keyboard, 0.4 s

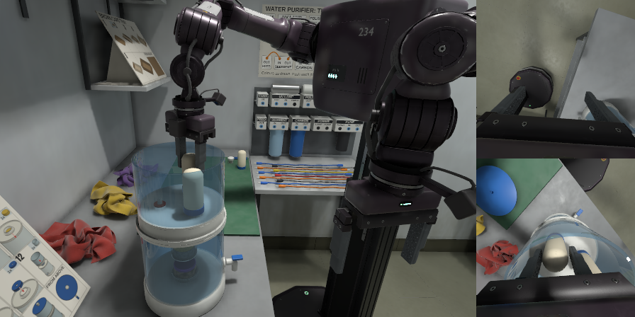R -100 246 577, 0 100 0, 79 0 -62, 49. L 211 276 320, 0 100 1, -98 0 -19, 110. Base. Camera 1322, 1 36 93, 100 -3 0

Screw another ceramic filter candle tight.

R> q38
